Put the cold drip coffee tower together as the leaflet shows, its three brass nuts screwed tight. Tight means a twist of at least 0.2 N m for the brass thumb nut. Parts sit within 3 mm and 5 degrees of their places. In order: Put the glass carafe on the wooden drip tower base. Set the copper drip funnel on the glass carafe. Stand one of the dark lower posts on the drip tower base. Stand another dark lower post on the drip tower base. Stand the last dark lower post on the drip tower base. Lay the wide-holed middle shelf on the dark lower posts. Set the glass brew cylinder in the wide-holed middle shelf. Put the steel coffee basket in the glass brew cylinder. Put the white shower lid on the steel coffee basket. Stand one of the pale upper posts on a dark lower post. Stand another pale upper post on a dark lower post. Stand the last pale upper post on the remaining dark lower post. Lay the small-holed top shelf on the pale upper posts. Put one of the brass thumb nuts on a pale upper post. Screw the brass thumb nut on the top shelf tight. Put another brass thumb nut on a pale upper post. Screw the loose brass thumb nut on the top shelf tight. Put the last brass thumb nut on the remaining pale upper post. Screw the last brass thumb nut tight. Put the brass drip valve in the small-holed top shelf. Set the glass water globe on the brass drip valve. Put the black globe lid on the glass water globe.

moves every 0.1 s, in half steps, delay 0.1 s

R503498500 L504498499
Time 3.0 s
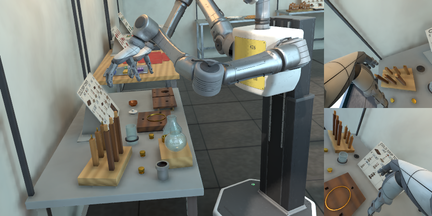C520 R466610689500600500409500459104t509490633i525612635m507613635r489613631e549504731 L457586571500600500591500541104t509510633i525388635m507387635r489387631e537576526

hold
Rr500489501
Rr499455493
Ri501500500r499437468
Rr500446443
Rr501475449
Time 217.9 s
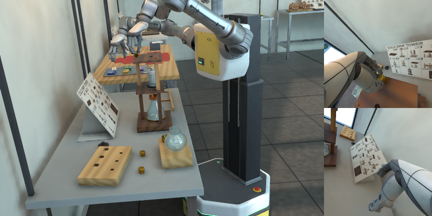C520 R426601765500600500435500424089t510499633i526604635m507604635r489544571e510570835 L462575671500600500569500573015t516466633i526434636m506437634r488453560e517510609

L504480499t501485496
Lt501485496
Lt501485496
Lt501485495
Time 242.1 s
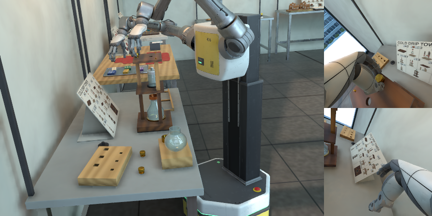C520 R426601765500600500435500424089t510499633i526604635m507604635r489544571e510570835 L462578673500600501537499593028t515472634i526427635m507427635r489457571e528492635

hold
hold
L503498500500490500500i500499500
L503498500500480500500t500497500i500503500m500504500
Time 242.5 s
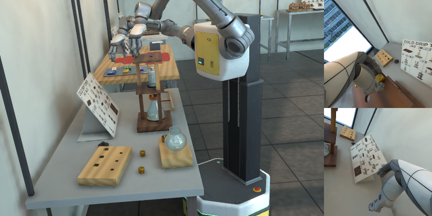C520 R426601765500600500435500424089t510499633i526604635m507604635r489544571e510570835 L462578672500600500529500596028t515472634i526427635m507427635r489457571e527492638

Lt501496500m500505500
L503498500500496500500m500505500
L504498499500498500500t500497500i500504500m500505500
L504498499500500500500t500502500m499500500
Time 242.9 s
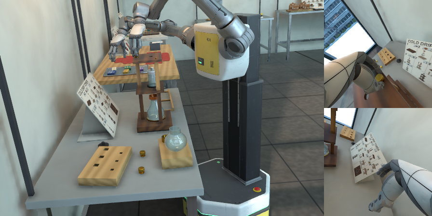C520 R426601765500600500435500424089t510499633i526604635m507604635r489544571e510570835 L462578673500600500520500598022t515469634i526429635m507431635r489457571e527493640

L504502499500506500500i500503500
L504506499500518500500i500504500
L503504497500540500500i500499500m500501500
L501500499500566500500t500494499i500501500m500503499
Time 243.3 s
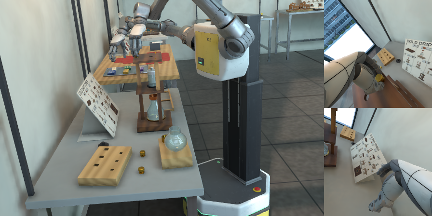C520 R426601765500600500435500424089t510499633i526604635m507604635r489544571e510570835 L462579673500600500526500597022t515471634i526433635m506431635r489457571e527493639

L504498499501588501500t501489498i499502499m500505498r500500497e518494420
L506498497501602501500t501487497i499505499m500506498
L504498499503608500500t501488497i499506498m500506498r500500497
L504498499503610500500t501488497i499507498r500500497e512532376
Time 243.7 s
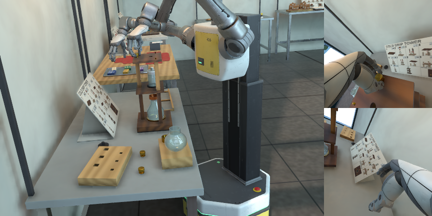C520 R426601765500600500435500424089t510499633i526604635m507604635r489544571e510570835 L462579673500600499576500565019t516468634i525432635m506433635r489457569e530492622

L503498497503610500500t501488497m500507497r500500497
L504498499503610500500t501487497i499507498r500500497e509554387
L503498497503606500500t500487496r500499497
L503498497503602500500t500487497r500499497
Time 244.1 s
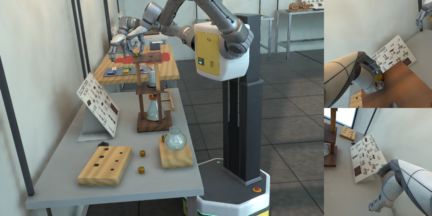C520 R426601765500600500435500424089t510499633i526604635m507604635r489544571e510570835 L462579673501600499599499489018t516468634i525433635m506433635r489457565e533500597

L501498499503598500500t500487497r500499497
L501498501503592500500t500487497r500499498e461598441
L501498499503594500500t500487496e439634447
L502500496501600499500t500487496r500499499
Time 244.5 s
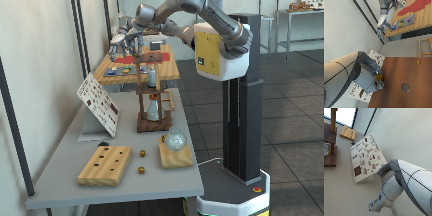C520 R426601765500600500435500424089t510499633i526604635m507604635r489544571e511570836 L463579673500600499567499426018t516468634i526433635m506433635r489455562e530515583

L503500497501604499500t500487496r500499499
L504498502501608499500t500487496
L503498503502610496500t500487496e423572567
L503500503500610497500t500487496
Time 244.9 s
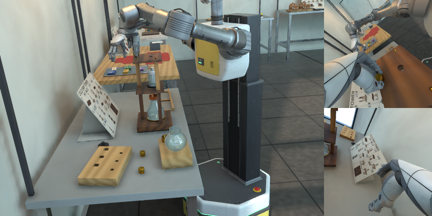C520 R426601765500600500435500424089t510499633i526604635m507604635r489544571e511570836 L462579672499600499497499400018t516467634i526433635m506433635r489454560e516538582

L504500502500606497500t500487497e437530596
L504498499499594499500t500487497m500506498e452506592
L506498500499570499500t500488497
L506498500499538499500t500487496
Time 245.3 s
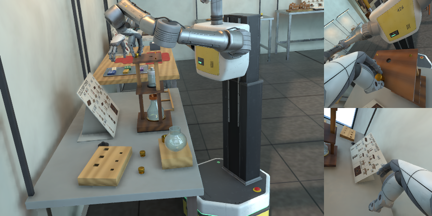C520 R426601765500600500435500424089t510499633i526604635m507604635r489544571e511570835 L462579672499600501429500430018t516467634i526433635m506433635r489454560e504545599

Lt500487496
Lt500487496
Lt500488496
L503498500t500488496
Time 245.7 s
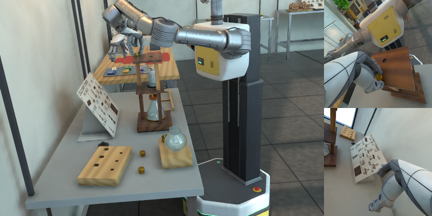C520 R426601765500600500435500424089t510499633i526604635m507604635r489544571e511570835 L462579673500600501418500442018t516467634i526433635m506433635r489454560e502546604

L503498500500498500500t500489497i499506498r500499500
L503496500500480500500t500495499i500502499m500502499
L504492499500458500500t500500501i500499500m500499500r500501500e516488468
L504492496500428500500t500501500r500501500e533482439
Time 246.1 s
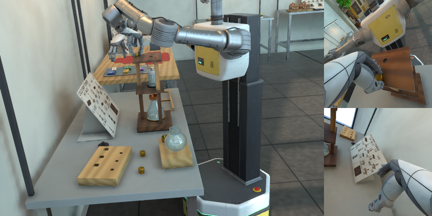C520 R426601765500600500435500424089t510499633i526604635m507604635r489544571e511570836 L462579673500600500422500437019t516468634i526433635m507433635r489453560e502545603

L503494497500402500500i500499500m500499500e550470419
L504496499501390501500t500500499i500499500m500499500
L504496499503388503500t500502500i500497500m500498500
L504498499503388503500t500503500i500497500m500497500e576420447
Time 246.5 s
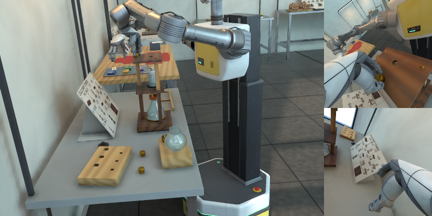C520 R426601765500600500435500424089t510499633i526604635m507604635r489544571e511570836 L462578673501600498476499403022t515469634i526431635m507431635r489454560e512538587

L504498499503390503500i500497500m500497500r500500501
L504496502503396503500t500501500m500497500r500501505
L506496500503402503500i500499500r500503507e561388533
L506498500501406504500r500502507
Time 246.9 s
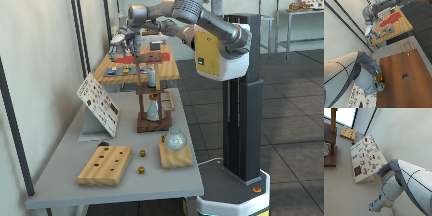C520 R426601765500600500435500424089t510499633i526604635m507604635r489544571e511570836 L462578673501600499554498416028t515472634i526428635m507428635r489455562e528518582

L504498499500404503500i500499500r500501506
L503498500500402503500
L501498499500394503500
L503498500500390503500e491446610
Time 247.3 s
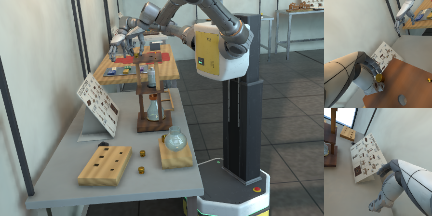C520 R426601765500600500435500424089t510499633i526604635m507604635r489544571e510570835 L463578673501600500596499473029t515472634i526427635m507427635r489457570e534501593

L501496501499388501500
L501496501496386501500
L503498500496386501500e481478640
L504498499496390501500r500500501
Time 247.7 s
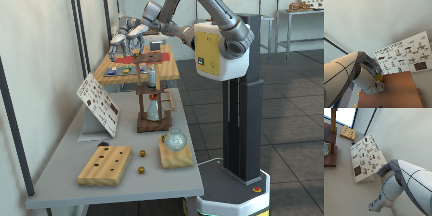C520 R426601765500600500435500424089t510499633i526604635m507604635r489544571e510570835 L462578673501600502585499552029t515472634i526427635m507427635r489457571e532492617

L504498499497410500500
L506498500497436500500
L504498499497464500500
hold
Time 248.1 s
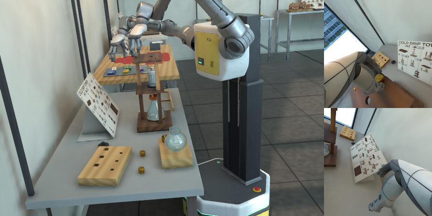C520 R426601765500600500435500424089t510499633i526604635m507604635r489544571e510570835 L462578673500600501535499594029t515472634i526427635m507427635r489457572e529491637

hold
hold
L503498500500490500500t500499500i500501500m500502500
L503498500500480500500t501496500i500504500m500505500
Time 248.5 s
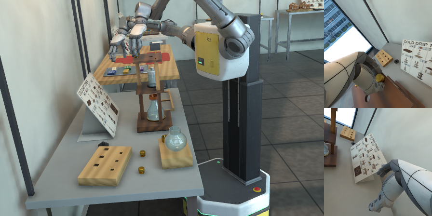C520 R426601765500600500435500424089t510499633i526604635m507604635r489544571e510570835 L462578673500600500529500596029t515472634i526427635m507427635r489457572e528492639

L503498500500484500500e494506522
Lt501496500i500504500m500505500
Lt500497500i500504500m500505500
L504500499500502500500t500501500i500504500m500500499
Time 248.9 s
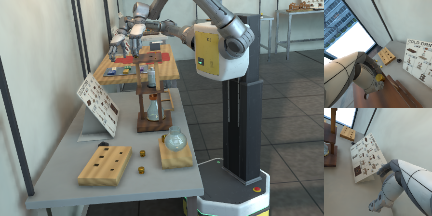C520 R426601765500600500435500424089t510499633i526604635m507604635r489544571e510570835 L462578673500600500519500598021t515469634i526431635m507431636r489457572e528492642

L503502497500508500500i500505500m500499499
L504506499500516500500t500496499i499501500m500503499r500500499
L503504500500540500500t501489498i499502499m500506499r500500497
L504500499500566500500t501490498i499501499
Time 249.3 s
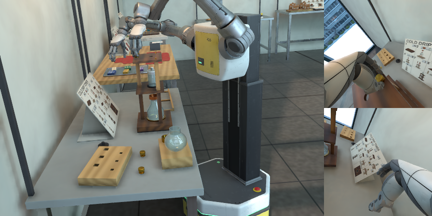C520 R426601765500600500435500424089t510499633i526604635m507604635r489544571e510570835 L462579673500600500525500597020t515470634i526434636m507432635r489457572e528492640

L504500496500588500500t501490498i499503499r500500497e518492420
L503500497501602501500t501490497i499505498m500507497r500500497
L504500499503608500500t501488497r500500497
L504500499503610500500t501487496i499506498m500508497r500500497e511532372
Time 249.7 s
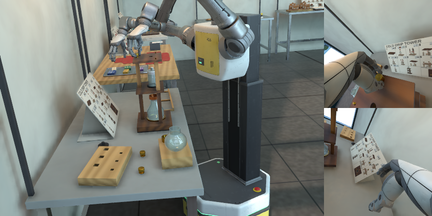C520 R426601765500600500435500424089t510499633i526604635m507604635r489544571e510570835 L462579673500600499576501565019t516468634i525433635m507433636r489457568e531491624

L503500497503610500500t501486496r500500497
L504500499503610500500t501486496r500499497e507552386
L504500499503606500500t501486496r500499497
L504500499503602500500t501487496
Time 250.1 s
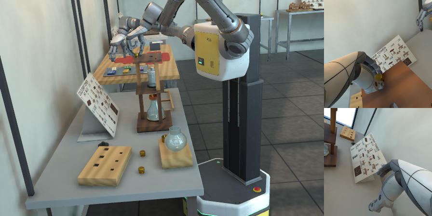C520 R426601765500600500435500424089t510499633i526604635m507604635r489544571e510570835 L462579673501600499599499489018t516467634i525433635m507433635r489456564e534498598

L501500499503598500500t501487496r500499498e481574433
L500500500503596500500t501487496e451620428
L500500497503598500500t501487496r500499499e430658437
L500500494501606499500t501486497r499498499
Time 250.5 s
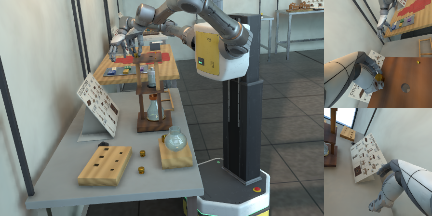C520 R426601765500600500435500424089t510499633i526604635m507604635r489544571e510570836 L463579673500600499566499425018t516467634i525433635m507433635r489455561e530515583

L503500497500610497500t501487497
L506500503500610497500t501487497
L503500503500612497500t501486496
L503500500500612497500t500486496e428550590
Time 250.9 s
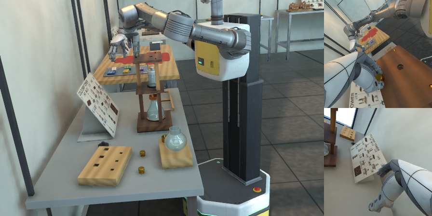C520 R426601765500600500435500424089t510499633i526604635m507604635r489544571e511570836 L462579672499600499494499400018t516467634i525433635m507433635r488453560e515540583

L503500500500604497500t500487496m499508497e442520596
L504500502500590497500t500487496e456500591
L506500500497564497500t500487496
L504500499496530498500t500487496
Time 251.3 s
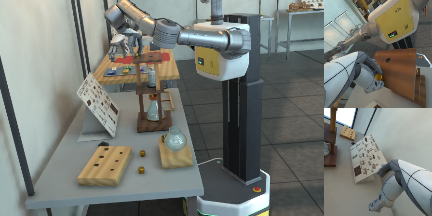C520 R426601765500600500435500424089t510499633i526604635m507604635r489544571e511570835 L462579673499600501427500432018t516467634i525433635m506433635r488453560e503546600

Lt500487497
Lt500487497
L504500499500500500500t500487497
Lt500487496
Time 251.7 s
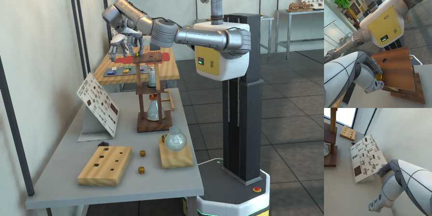C520 R426601765500600500435500424089t510499633i526604635m507604635r489544571e511570835 L462579672500600500419500442018t516467634i525433635m506433635r488453560e501546604

L503500500500496500500t500491497i500504499m500506497
L503496500500474500500t500497500i500501500m500502500
L504494499500448500500t500501500i500499500m500499500
L504494496500420500500e539480430
